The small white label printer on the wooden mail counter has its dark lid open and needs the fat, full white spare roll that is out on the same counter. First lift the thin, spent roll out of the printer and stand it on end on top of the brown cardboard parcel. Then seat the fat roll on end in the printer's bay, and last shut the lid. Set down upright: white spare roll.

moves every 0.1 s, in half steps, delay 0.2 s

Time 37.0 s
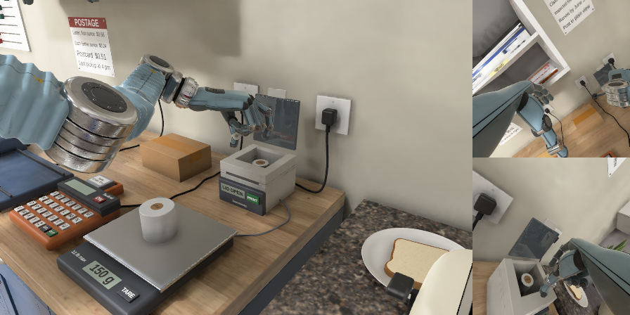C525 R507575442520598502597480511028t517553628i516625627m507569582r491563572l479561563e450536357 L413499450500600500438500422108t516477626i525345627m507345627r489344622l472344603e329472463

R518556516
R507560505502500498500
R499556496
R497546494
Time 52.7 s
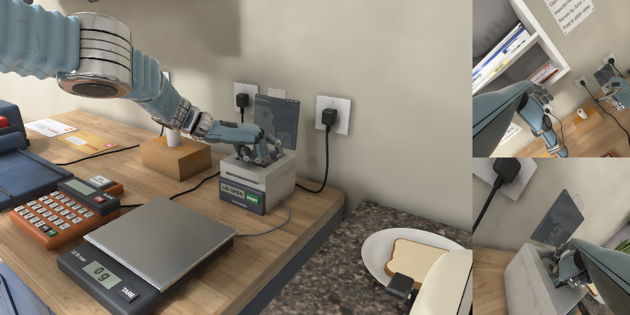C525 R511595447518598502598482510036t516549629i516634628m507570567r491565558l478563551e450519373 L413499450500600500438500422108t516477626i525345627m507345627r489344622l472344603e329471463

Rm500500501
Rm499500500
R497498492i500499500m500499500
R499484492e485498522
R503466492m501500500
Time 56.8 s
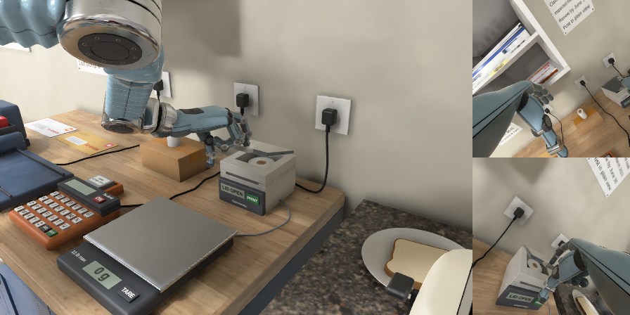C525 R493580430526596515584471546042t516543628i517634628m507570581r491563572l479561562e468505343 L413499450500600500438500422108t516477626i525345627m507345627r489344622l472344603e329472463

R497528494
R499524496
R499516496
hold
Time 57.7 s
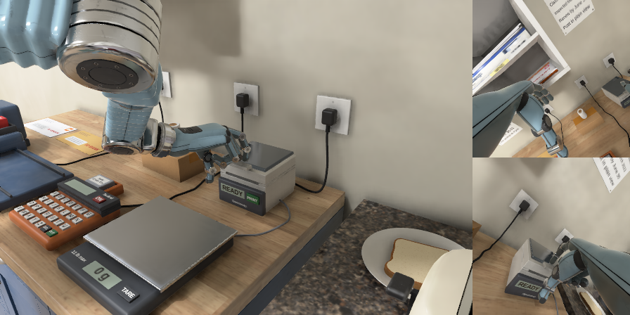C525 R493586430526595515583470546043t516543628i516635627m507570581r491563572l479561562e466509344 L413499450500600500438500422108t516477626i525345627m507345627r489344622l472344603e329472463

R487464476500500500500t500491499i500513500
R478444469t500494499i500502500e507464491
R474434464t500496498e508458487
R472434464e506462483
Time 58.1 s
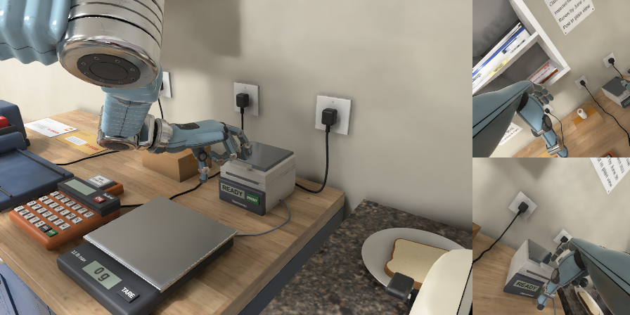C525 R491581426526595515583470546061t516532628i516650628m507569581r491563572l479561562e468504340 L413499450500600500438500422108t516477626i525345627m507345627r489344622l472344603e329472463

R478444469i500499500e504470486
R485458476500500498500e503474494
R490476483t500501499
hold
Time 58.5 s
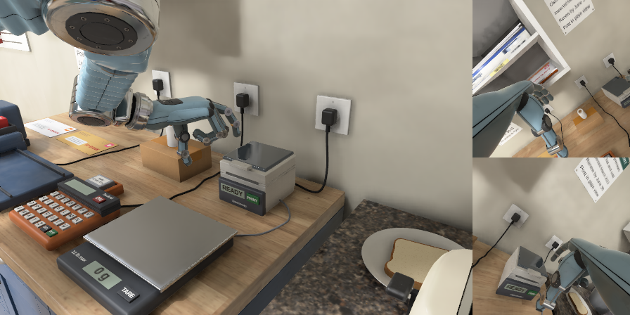C525 R485567420526595515583470546062t516530627i516648628m507569581r491563572l479561562e469496334 L413499450500600500438500422108t516477626i525345627m507345627r489344622l472344603e329472463

R499500496t500501500
hold
hold
hold
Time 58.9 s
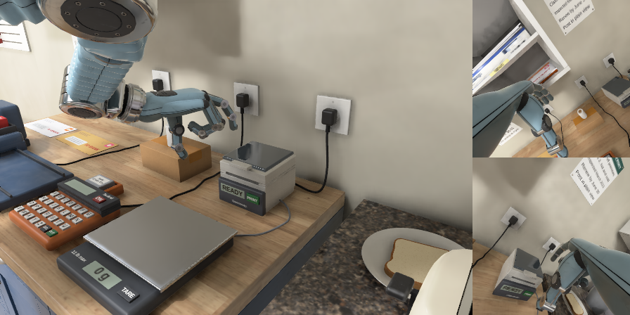C525 R485565419527595515583469546061t516531626i516648628m507569581r491563572l479561562e470495333 L413499450500600500438500422108t516477626i525345627m507345627r489344622l472344603e329472463

hold
hold
hold
hold
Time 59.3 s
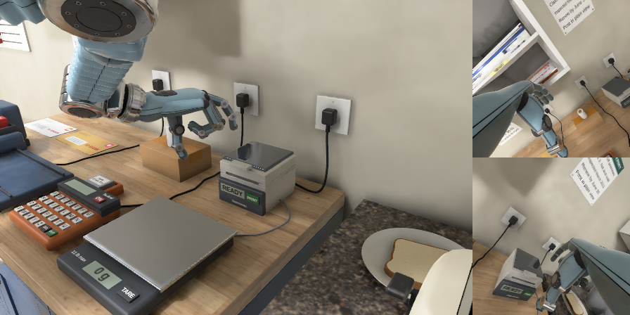C525 R484565419527595515583469546061t516531626i516648628m507569581r491563572l479561562e470495333 L413499450500600500438500422108t516477626i525345627m507345627r489344622l472344603e329472463

hold
hold
hold
hold
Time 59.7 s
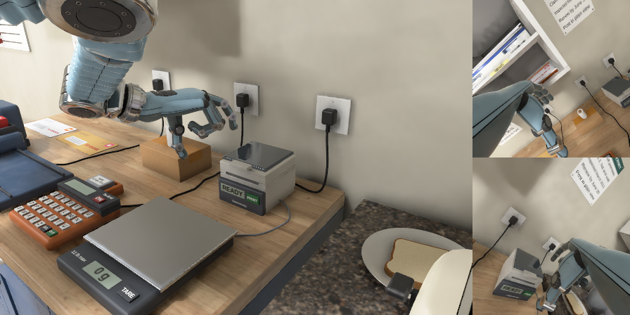C525 R484565419527595515583469546061t516531626i516648628m507569581r491563572l479561562e470495333 L413499450500600500438500422108t516477626i525345627m507345627r489344622l472344603e329472463

done
